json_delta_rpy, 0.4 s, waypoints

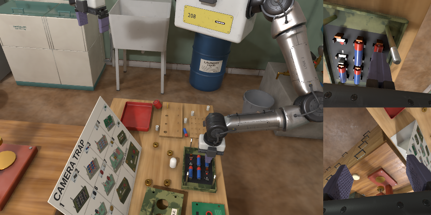R 410 -300 472, 0 0 -100, 0 100 0, 94. L 364 209 42, 0 0 -100, -44 90 0, 0. Base. Camera 1013 372 803, -67 -40 -63, -55 84 4

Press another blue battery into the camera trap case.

{"right": {"position": {"x": -0.1, "y": 0.0, "z": -0.1}}, "left": {"position": {"x": -0.3, "y": 0.7, "z": -8.9}}, "base": {"forward": -0.2, "left": -0.1, "turn_left": 0.0}}
